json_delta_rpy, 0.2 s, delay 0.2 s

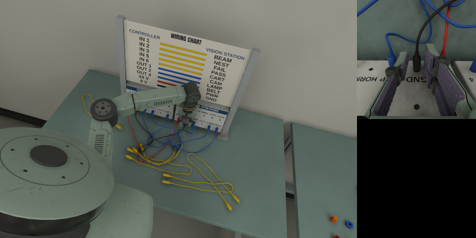R 810 -174 73, 18 0 -98, 0 100 0, 25. Base. Camera -32 -233 1041, 66 8 -75, 24 -96 12

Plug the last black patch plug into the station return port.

{"arm": {"grip": 0.11}}
